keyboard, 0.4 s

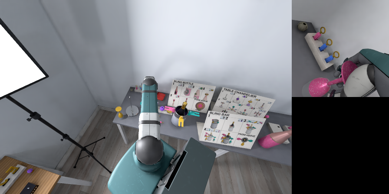R 22 874 862, 12 99 2, -14 0 99, 22, tips 15 22 125, 24 66 126, 6 53 125. Base. Head -52 49. Camera 993, 0 75 66, 100 0 0

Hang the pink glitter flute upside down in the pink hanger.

> r7 x22 thumb 1 9 -3 index -1 -5 -2 middle 0 -4 -3
